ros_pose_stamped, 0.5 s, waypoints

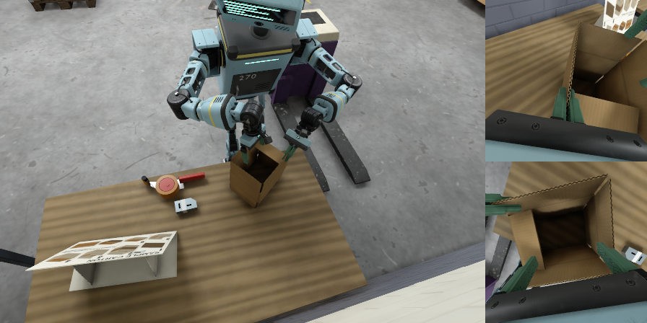R 558 -159 293, 13 10 -99, 61 -79 0, 110. L 598 -19 244, 44 -61 -66, -81 -59 -1, 3. Base. Camera 1080 -409 1115, -50 19 -84, 28 96 5
right_pose: {position: {x: 0.5582, y: -0.1592, z: 0.2934}, orientation: {x: -0.944, y: -0.320, z: -0.079, w: 0.026}}
right_gripper: {position: 0.1097}
left_pose: {position: {x: 0.5980, y: -0.0189, z: 0.2442}, orientation: {x: 0.810, y: -0.416, z: 0.369, w: 0.185}}
left_gripper: {position: 0.0029}
base: {forward: 0.0000, left: 0.0000, turn_left: 0.000}

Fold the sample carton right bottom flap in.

right_pose: {position: {x: 0.5891, y: -0.1983, z: 0.2690}, orientation: {x: -0.944, y: -0.319, z: -0.078, w: 0.030}}
left_pose: {position: {x: 0.5991, y: -0.0173, z: 0.2390}, orientation: {x: 0.812, y: -0.418, z: 0.365, w: 0.180}}
left_gripper: {position: 0.0004}
base: {forward: 0.0001, left: -0.0001, turn_left: 0.000}
